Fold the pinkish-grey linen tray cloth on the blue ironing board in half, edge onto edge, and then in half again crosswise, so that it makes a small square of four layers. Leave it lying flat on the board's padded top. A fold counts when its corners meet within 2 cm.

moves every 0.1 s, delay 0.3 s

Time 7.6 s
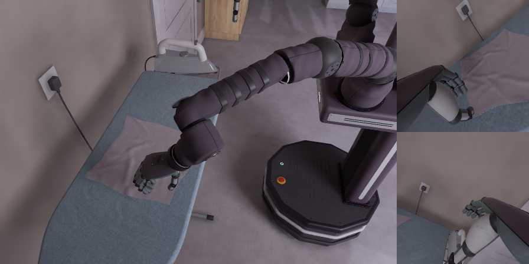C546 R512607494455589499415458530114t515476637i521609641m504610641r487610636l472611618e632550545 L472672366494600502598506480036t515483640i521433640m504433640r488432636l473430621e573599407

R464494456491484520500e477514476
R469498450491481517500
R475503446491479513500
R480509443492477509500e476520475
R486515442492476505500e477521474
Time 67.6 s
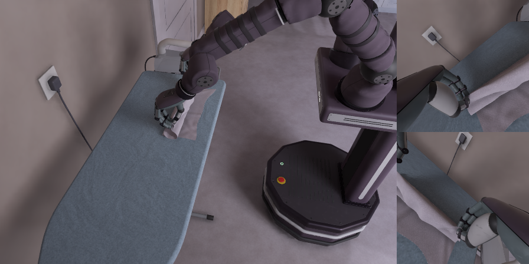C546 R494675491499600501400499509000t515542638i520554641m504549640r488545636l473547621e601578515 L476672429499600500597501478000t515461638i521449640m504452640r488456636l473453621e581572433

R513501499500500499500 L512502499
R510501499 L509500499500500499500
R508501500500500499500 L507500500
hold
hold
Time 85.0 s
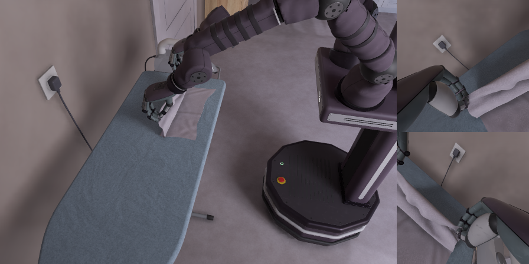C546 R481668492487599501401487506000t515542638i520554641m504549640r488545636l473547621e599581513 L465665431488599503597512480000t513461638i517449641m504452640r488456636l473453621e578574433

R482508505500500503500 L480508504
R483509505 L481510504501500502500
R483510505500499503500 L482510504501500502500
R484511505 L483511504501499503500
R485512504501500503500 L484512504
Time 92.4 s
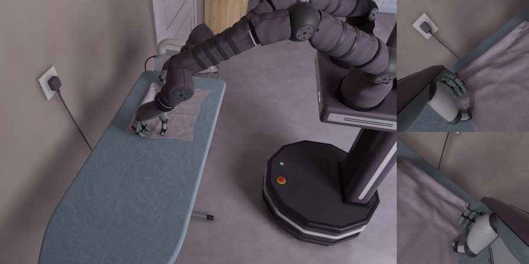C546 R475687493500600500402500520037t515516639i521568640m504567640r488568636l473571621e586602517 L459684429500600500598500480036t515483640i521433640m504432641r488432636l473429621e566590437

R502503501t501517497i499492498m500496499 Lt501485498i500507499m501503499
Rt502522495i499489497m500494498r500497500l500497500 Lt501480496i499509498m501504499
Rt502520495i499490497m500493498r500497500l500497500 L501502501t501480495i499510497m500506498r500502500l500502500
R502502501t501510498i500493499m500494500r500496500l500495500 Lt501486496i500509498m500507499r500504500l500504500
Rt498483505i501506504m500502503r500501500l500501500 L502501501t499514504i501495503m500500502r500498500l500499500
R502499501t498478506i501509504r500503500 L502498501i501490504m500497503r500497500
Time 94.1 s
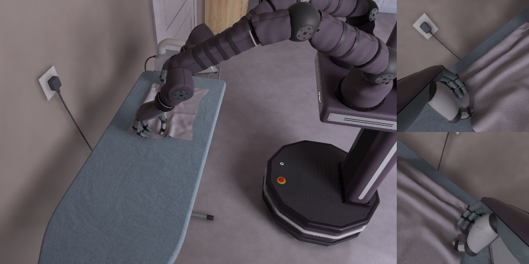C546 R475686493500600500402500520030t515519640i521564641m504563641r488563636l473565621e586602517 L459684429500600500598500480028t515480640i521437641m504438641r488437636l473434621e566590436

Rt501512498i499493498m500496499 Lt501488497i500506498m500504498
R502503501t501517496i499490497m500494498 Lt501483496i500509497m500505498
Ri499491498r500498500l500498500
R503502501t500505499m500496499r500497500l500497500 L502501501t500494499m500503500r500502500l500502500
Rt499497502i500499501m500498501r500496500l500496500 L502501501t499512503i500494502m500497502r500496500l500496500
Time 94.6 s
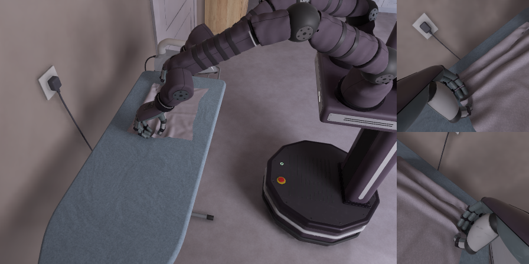C546 R475687493500600500402500520015t516529638i521559640m504560640r488557636l473560621e586602517 L459684429500600500598500480016t516472638i521441639m504441640r488443636l473441621e566590436

R502499501500500500500t499495502i500501501l500496500 L501498501m500495503r500495500
R501499501t500497501i500500501m500499501r500497500 Li500495502
Rt500499500i500499500m500498500r500497500l500497500 Lt499507502i500497502m500495502
Rt500501500 L501500501i500497501
Ri500499500 Lt500504501i500497501
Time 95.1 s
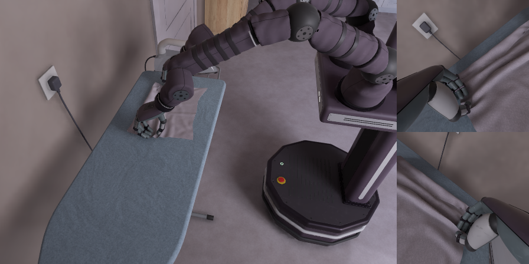C546 R475687493500600500402500520005t516534638i520553639m504555640r488552636l473555621e586602517 L459684429500600500598500480016t515473639i521442639m504442640r488440636l473438621e566590437

Rm500499500
Rt501510497i500494498m500496499 L502498501
Rt502522492i499488495m500493498r500499500l500499500 L502495501t500505500i501496501m500496501r500498500l500497500
Rt503526489i499485494m500492497 L503491501500500501500t500512500i501490501m501489501r500493500l500492500
Rt503526489m500493497r500498500l500498500 L503488502501500502500t500508500i500490500m501489500r500493500
Ri499483493m500493497r500498500l500498500 L505488503t500502500i500497499m500497499
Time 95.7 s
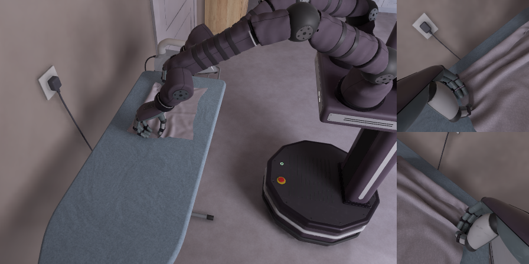C546 R475687493500600500402500520000t516537637i520551639m504552639r488550636l473552621e586603517 L459684429500600500598500480022t515476640i521440640m504439641r488439636l473437621e566590437

R502500500t502526488i498482492r500497500l500497500 L507491503m499503499
Rt502526488i497481492m501494498 L507497503i500502500
Rt502527488r500498500l500498500 L505503502
Rm501494498 L503507502
Rt503527487i499480491r500498500l500499500 L502509501
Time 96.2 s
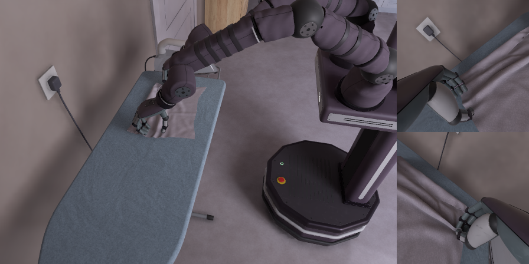C546 R475687493500600500402500520000t517540637i521552640m504546638r488546636l473549621e586602517 L461680430498600501598502480038t515484640i521432640m504431641r488432636l473429621e569586436

Ri499479491m501493497l500499500 L501506501
Rt503528487 L501503501
Rm500493497l500499500
Rr500499500l500499500
Rt502529486i497479490m500492496l500499500
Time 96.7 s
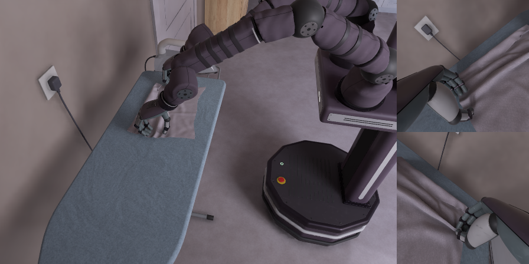C546 R475687493500600500402500520000t517540638i521551641m505546639r488544636l473547621e586602517 L461683430499600501598502480037t515484640i521432641m504432641r488432636l473429621e568587436

Ri497478490r500499500l500499500
Rm501493497
hold
hold
L501500500
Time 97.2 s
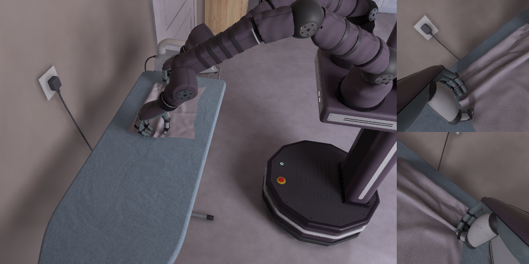C546 R475686493500600500402500520000t516540638i518552641m503545639r488543636l472545621e586602517 L461684430498600501598502480037t515484640i521432641m504432641r488432636l473429621e568588436

L501502500
L501504500
L502505501
hold
L502505501t500499500
hold
L502504501
hold
Lt499498500
hold
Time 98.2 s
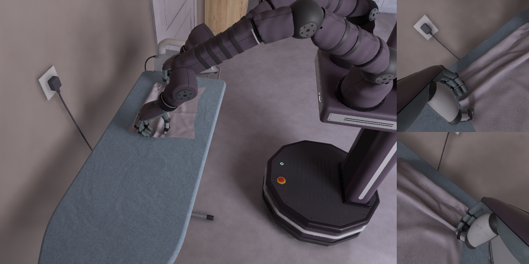C546 R475686493500600500402500520000t517540638i518552641m504545639r488542636l473545621e586602517 L461684431499600501598502480037t515484639i520433641m504432641r488432636l473429621e568588436

Li499501500
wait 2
Lt500496500i500502500m500501500r500506500l500506500
Lt501486498i500507498m500504499
L501503500t502475495i500513496m500507498
Lt503465490i499517494m501510497r500502500l500502500
Lt503473490i499514495m501510497r500504500l500504500
L502501501t501486496i500510498m500509499r500507500l500507500
L502501501t501492498i500509498m500505500r500507500l500506500
L502502501t500496500i500508499r500506500l500506500
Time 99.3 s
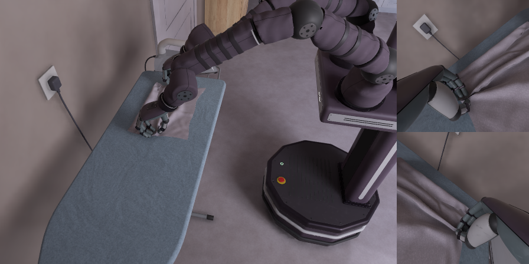C546 R475686493500600500402500520000t516540638i518552641m504545639r488542636l473545621e586602517 L461685430499600501598502480002t517460635i520446637m504440638r488438636l473435621e567588436

L502504501t499499501i500507499m500502501r500505500l500505500
Lt499503502i500505500m500501501
Lt499504502i500503500r500503500l500503500
L503504501t500505502m500500501
Lt500504501i500501500
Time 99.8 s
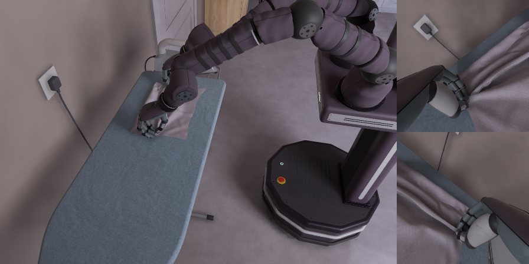C546 R475686493500600500402500520000t516540638i518552642m504545639r488542636l473545621e586602517 L461684430498600501598502480000t516459636i521447639m504447638r487448636l473445621e568588436

Lt500506502i500499501m500499501r500497500l500498500
Lt499505502i500498501r500499500l500500499
Lt500500501i500500501
Lt500496500i500502500m500501500r500502500l500501500
Lt500496499
L503504501t501488496i499507497m500504499r500502500l500501500
Lt502477490i499514494m500507497
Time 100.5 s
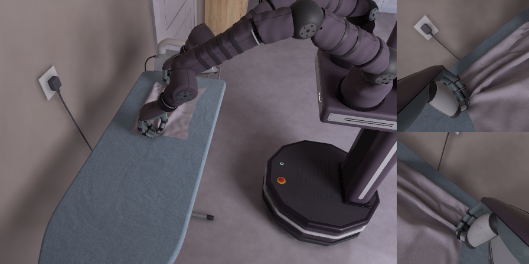C546 R475686493500600500402500520000t517540638i518552642m504545639r488542636l473545621e586602517 L461684430498600501598502480000t516462638i521448640m504447640r487450636l473448620e568588436

L503503501499500499500t503473488i498516493m500508497
Li498517493m500507497l500501500
Rt502529486 L502504501t503473487m500506497r500501500
Lt504473487i499518492m500506497r500502500l500502500
Lt503472487i498519492
Lt503472487i498519492m501506498
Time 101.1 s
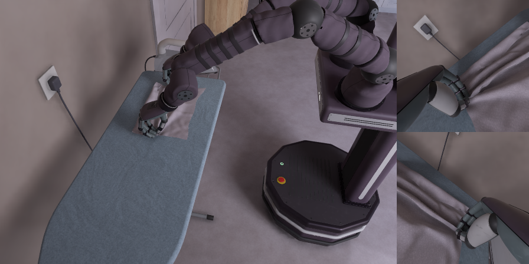C546 R475686493500600500402500520000t517540638i518552642m504545639r488542636l473545621e586602517 L461684431498600501598502480000t515460638i520447640m504451639r487452636l473449620e568588436

L502504501l500501500
Li498520492r500501500
Lt503471486m500506497l500501500
L502504501500500499500
Li498520491r500501500l500501500
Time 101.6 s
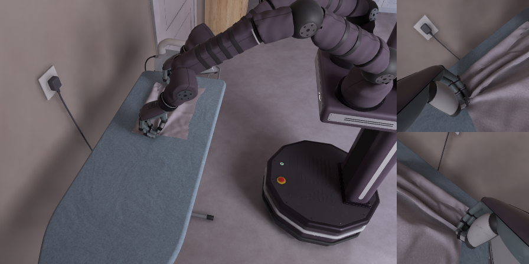C546 R475686493500600500402500520000t517540638i518552642m504545639r488542636l473545621e586602517 L461684430498600500598502480000t516459638i522447640m504453639r487454636l473451620e568588436

hold
Lm501506497
hold
hold
hold
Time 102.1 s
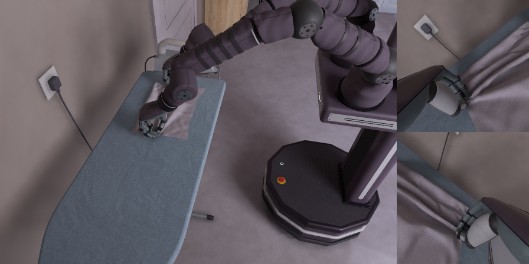C546 R475686493500600500402500520000t517540638i518552642m504545639r488542636l473545621e586602517 L461684430498600501598502480000t516460638i522448640m504454638r487455636l473453620e567588436

hold
hold
hold
hold
hold
hold
hold
hold
hold
hold
hold
hold
hold
hold
hold
hold
hold
hold
hold
Rm501493496
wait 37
R501499502 L503501502
R501496502 L503497502
R501491502500500500500 L503492501
R501485502 L503487501500500500500
R502480501500499501500 L503481501t503480490i497518492m500505498r500501500l500501500
R502477501 L502477501500499501500
R502499501500500500500 L501499501500500500500l500501500
L501507501t504480490i496517492m500506498r500501500l500501500
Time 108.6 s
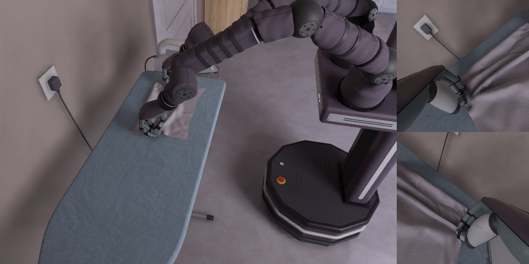C546 R474684493500600500402500520000t517541638i518553642m505545639r488542636l473545621e586601518 L461683430499600501598501480000t515450635i522451640m504456638r487455636l473453620e568587436

Lm501506497r500501500l500502500
Lt504485493i497514493m501506498r500497500l500497500
Lt504489495i499513494m501505498l500497500
Lt504490495r500498500
Lt503494497i499510496m501503498
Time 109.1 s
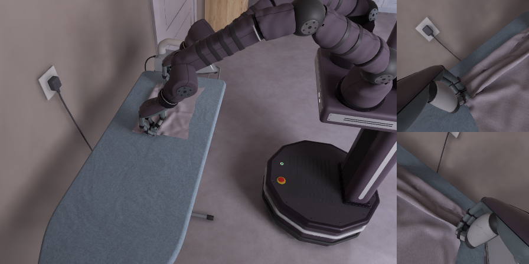C546 R475683493500600500402500520000t517541638i518553642m505545639r488542636l473545621e586600518 L461681430499600501598501480000t513448635i520453640m503455639r487457636l473454620e569586436

Lt503495498
Lt503494497
Lt505479489i497517491m500507496r500504500l500504500
hold
Lm501507496
L501498500t505482490i497515492m502508496
L502495500
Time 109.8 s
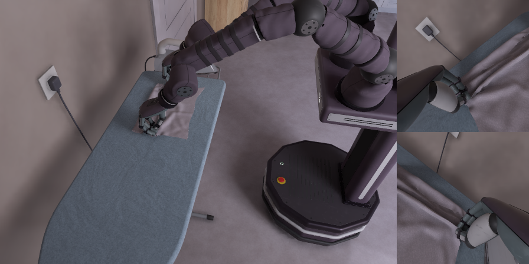C546 R475683493500600500402500520000t517541638i518553642m505545639r488542636l473545621e586600518 L462681430499600501598501480000t514449635i522454640m504456639r487455636l472452621e569586436

L502493500t504484491m500507497r500499500l500499500
L502491501t502498498i497505496m500498499r499492501l499492501
L502491502t500523504i499487501m500484501r499480501l500483501
L501493503t501536506i500478503m500478502r499478500l499475500
Li501480502m500482502r501487499l501482499
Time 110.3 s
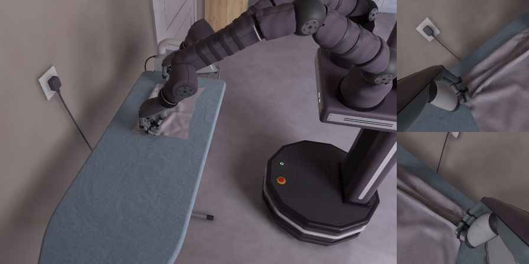C546 R475683493500600500402500520000t517541638i518553642m505545639r488542636l473545621e586600518 L462680430499600501598501480000t515445634i522458638m504456639r487457636l473455620e569585436

L501497502t501536509i501480504r501491499l501490499
Lt501522503i499487502m500492501
Lt500508500m500495500r500496500l500499500
Lm500497500
hold
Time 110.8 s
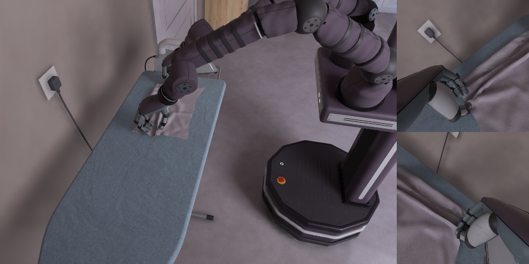C546 R475683493500600500402500520000t517541638i518553642m505545639r488542636l473545621e586600518 L462678431499600501598501480030t515480640i522435640m504435640r487432636l473428620e570585437

Lt500497500i500502500m500501500r500501500l500501500
L501501502t500494500i500506500m500505500r500505500l500505500
L501505503
L501509504499500500500t500496500i500506500m500505500r500505500l500505500
L500511505t500496500m500505500r500505500l500505500
L500510504t500494499i500504499m500502500
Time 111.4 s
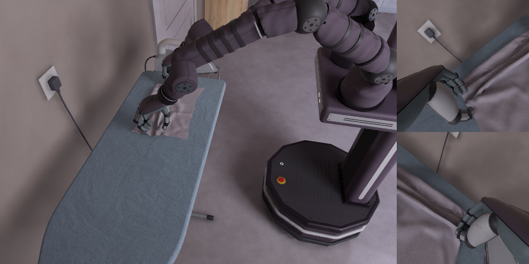C546 R475683493500600500402500520000t517541638i518553642m505545639r488542636l473545621e586600518 L462678431499600501598501480034t515482640i521434641m504432640r487432636l473429620e570585437

L501508503t500501500i500501499
L501504501t500501500m500501500
hold
Lt500499500
Lt500497500i500501500r500505500l500505500
